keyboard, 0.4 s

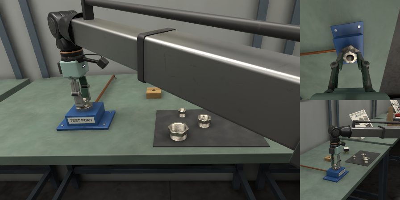R -235 269 586, 0 100 0, -15 0 -99, 37. Base. Camera 354, -3 44 90, 100 6 0

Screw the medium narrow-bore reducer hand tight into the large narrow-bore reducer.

> d1 e1 z14
